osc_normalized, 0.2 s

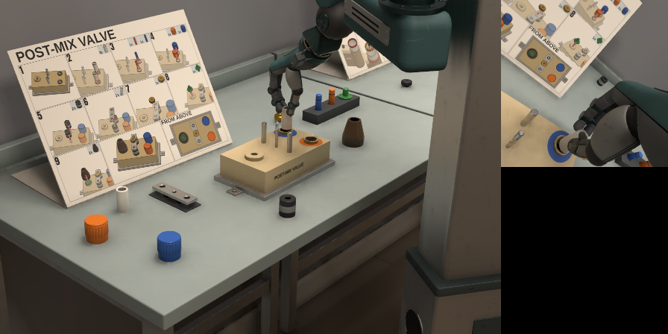R 431 198 111, 0 0 -100, 90 44 0, 13, tips 15 33 124, 21 59 125, 4 62 125. Base. Camera -1076 645 731, 87 -22 -43, -24 -97 1

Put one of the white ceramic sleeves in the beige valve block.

[-0.003, 0.005, -0.051, 0.000, 0.000, 0.000, 1.00, 0.000, 0.000, 0.000, 0.000, 0.000, 0.000, 0.000, 0.000, 0.000, 0.000, 0.000, 0.000]
